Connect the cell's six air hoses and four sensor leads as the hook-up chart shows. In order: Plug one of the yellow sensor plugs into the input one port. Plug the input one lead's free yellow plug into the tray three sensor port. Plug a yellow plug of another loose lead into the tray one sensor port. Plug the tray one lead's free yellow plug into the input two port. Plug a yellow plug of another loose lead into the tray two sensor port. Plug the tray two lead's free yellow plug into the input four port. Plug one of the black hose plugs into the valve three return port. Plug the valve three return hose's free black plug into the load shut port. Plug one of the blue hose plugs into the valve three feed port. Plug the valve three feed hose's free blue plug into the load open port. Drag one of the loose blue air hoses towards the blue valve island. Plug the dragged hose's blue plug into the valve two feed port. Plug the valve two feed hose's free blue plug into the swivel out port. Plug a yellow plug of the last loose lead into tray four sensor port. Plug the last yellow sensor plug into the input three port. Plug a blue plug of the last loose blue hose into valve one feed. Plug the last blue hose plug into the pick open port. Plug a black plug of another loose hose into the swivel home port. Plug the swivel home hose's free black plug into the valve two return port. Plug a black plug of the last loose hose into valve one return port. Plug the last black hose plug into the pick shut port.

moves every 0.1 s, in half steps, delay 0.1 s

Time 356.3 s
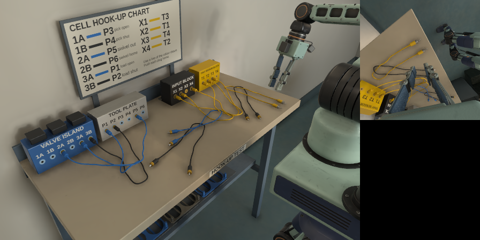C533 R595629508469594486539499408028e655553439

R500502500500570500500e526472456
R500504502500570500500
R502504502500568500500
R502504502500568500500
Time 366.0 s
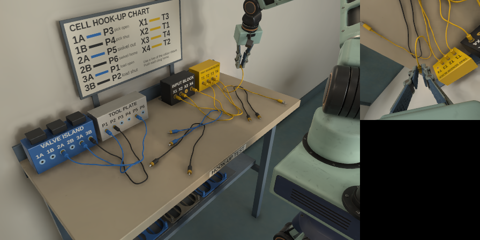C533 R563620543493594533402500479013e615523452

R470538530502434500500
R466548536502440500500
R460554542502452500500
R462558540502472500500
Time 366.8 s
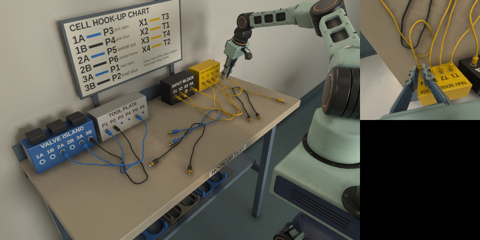C533 R550640557477594524428500430013e610553466

hold
hold
hold
hold
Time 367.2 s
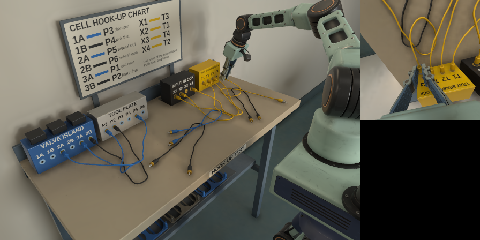C533 R549641558477594525428501431013e608555467

hold
hold
hold
hold
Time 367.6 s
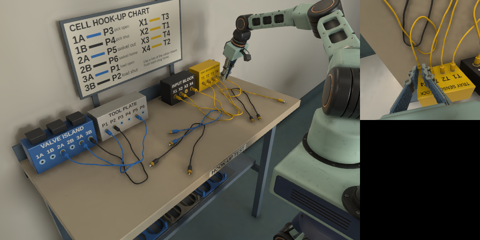C533 R549641558477594525428501431013e608555467

hold
hold
R498500500
R496500504
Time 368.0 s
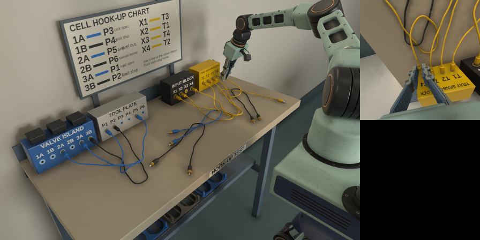C533 R549641558477594525428501431013e608555467

R494502506
R492502508
R492500508
R492500508
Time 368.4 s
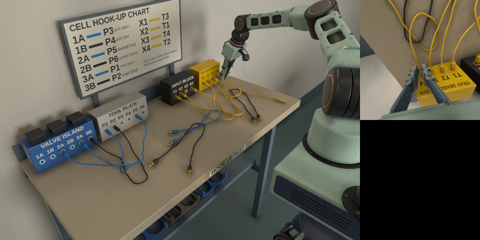C533 R548641559477594525428501431013e606556467

R492500508
R490500508
R488500510
R486500512
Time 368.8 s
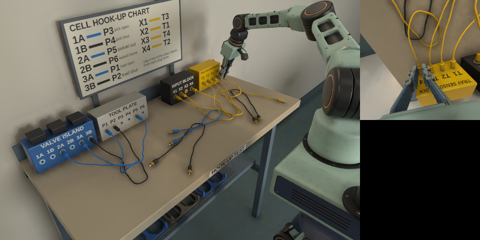C533 R547641561477594524428501431013e604557468

R486500512
R484502514
R482502516
R484502516
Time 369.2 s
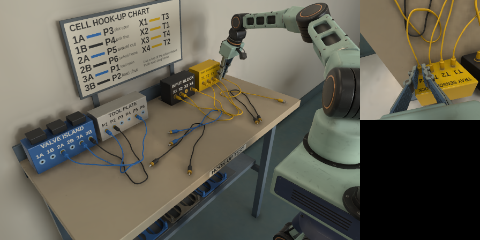C533 R546641562478595524428501431013e601558469

R484500514
R482500516
R480500518
R480500520
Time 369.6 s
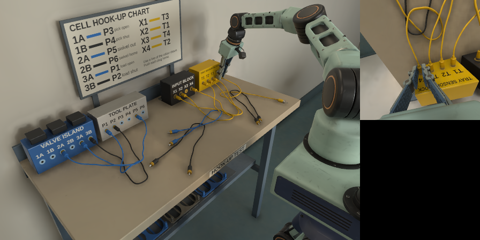C533 R546641562479595523428500431013e598559469

R498504502500500500500
hold
hold
hold
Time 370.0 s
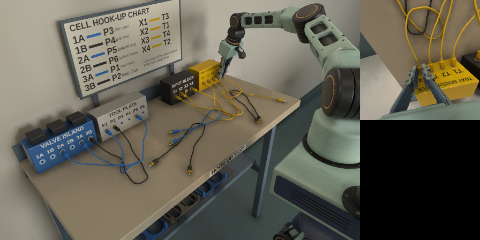C533 R545641562479595522428500431013e598559469

hold
hold
R498504502
R500504500
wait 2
R500504500500500500512
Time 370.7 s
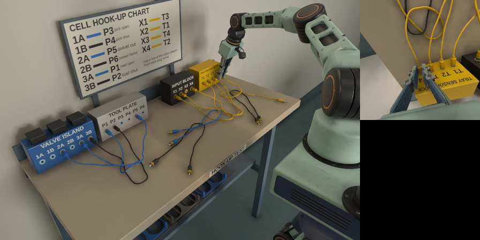C533 R545641562479595523428500431013e599559469

hold
hold
hold
R502496498
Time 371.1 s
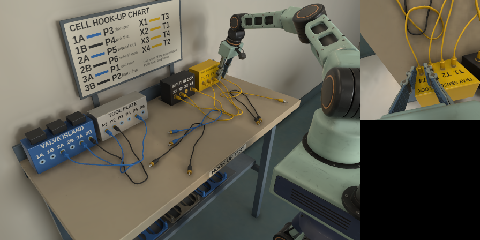C533 R545642562479595523428500431025e599559469

R504480496
R510462488500498500500
R520450468498490500500
R526446450498478500503
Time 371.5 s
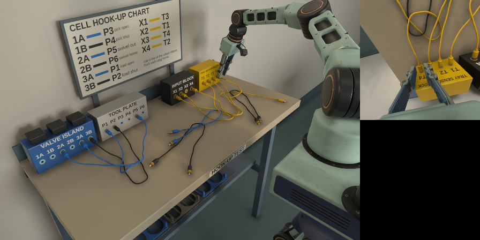C533 R547636560478595522429501430025e601555468

R526458446500458500500e564474480
R522474450500440502500
R520488454498434502500
R516490454498432502500
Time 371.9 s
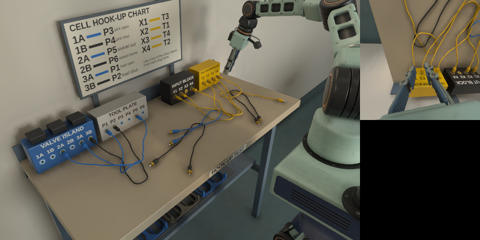C533 R552628549472595514457501410028e614549464

R516492454500432502500
R518496456500432500500
R516498456498434500500e506524502
R516496454498434500500
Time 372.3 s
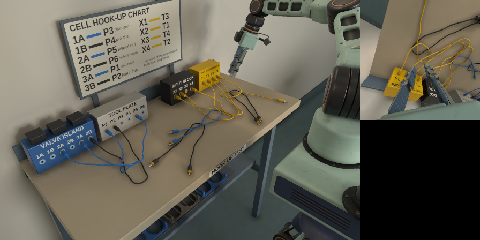C533 R556626539468595498508501400028e619552463

R520498454498434500500
R518498454500432502500
R516498454498432502500
R518498454498432500500
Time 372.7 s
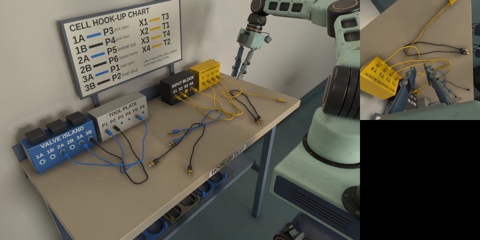C533 R560626529473595482555500417028e620554463

R518498456500434500500e494504504
R518498456500434500500e498506502
R520498454498432500500e496502502
R518498454498432500500e498496500
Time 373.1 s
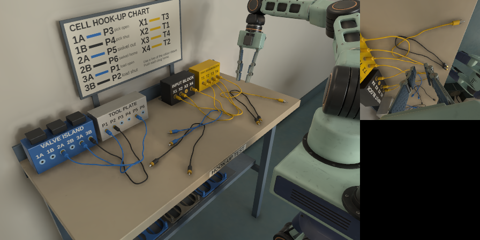C533 R564625519485594471589500454028e619555464

R518496456498434500500e502490496
R520496456498434500500e504490496
R520498456498434500500e510494494
R518498456500434500500
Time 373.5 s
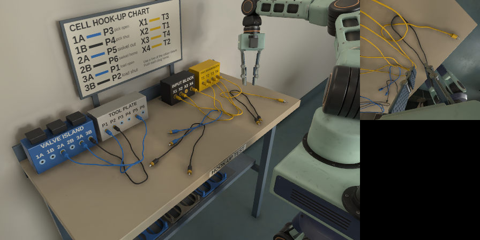C533 R568624509501594466600500503028e620553463

R518496458500438500500
R516496460498446498500
R518498460498454498500
R516498460498464500500e524494488
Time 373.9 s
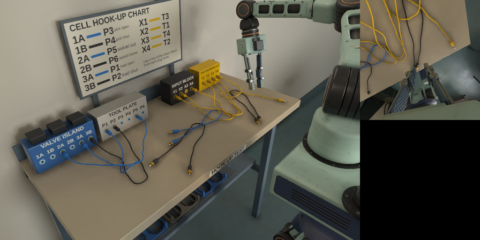C533 R572624500516594470588500547028e623550461

R516498464498478500500e526500488
R510498472498490500500
R506500486
R502500494
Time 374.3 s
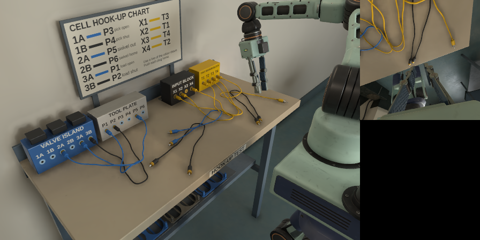C533 R575623493521594472580500560028e629549458

hold
hold
hold
B500497500
B499491500
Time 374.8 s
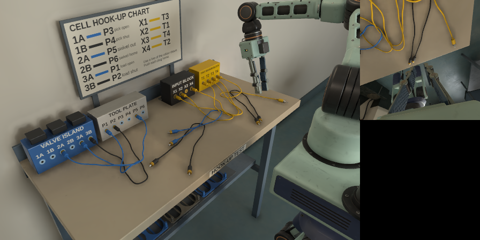C533 R575623492521594472581500559028e629549458

B499485500
B499480500
R500500502 B499475500
B499471500
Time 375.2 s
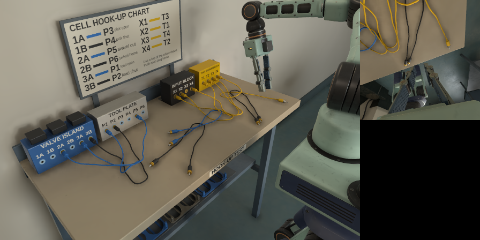C533 R580623497521594472581500559028e633549462

B499467500
B498466501
B498466501
B498465500
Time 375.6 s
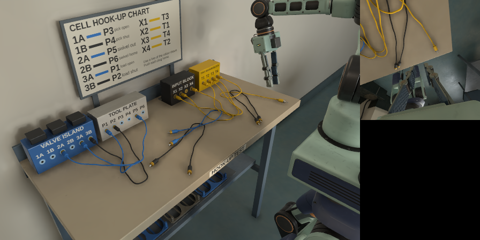C533 R591623507521594472581500559028e643549471

B499467500
B499470500
B499474500
B499478500
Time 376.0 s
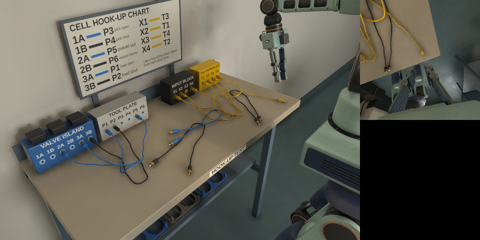C533 R601623516521594472581500559028e654549481

B499482500
B499488500
hold
hold
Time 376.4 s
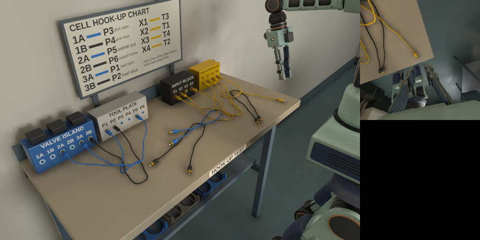C533 R607623521521594472581500559028e660549486

hold
hold
hold
R496516496500494500500
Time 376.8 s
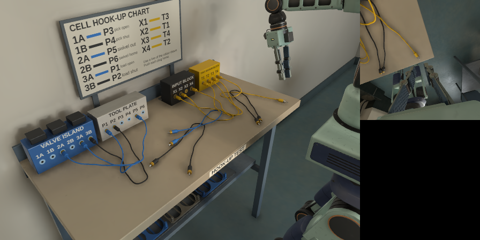C533 R606623520521594472581500559028e660549486

R494534492500488500500e498522504
R492548490502482500500e498530506
R490552488502478500500
R492540490500484500500
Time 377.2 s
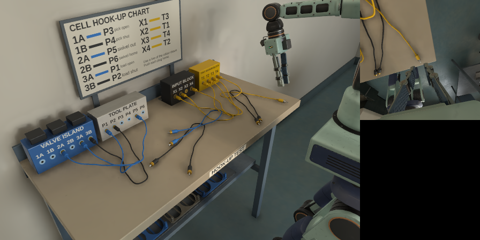C533 R605631519524594475574500567028e660553487

R494530494500490500500
R498516498
hold
hold
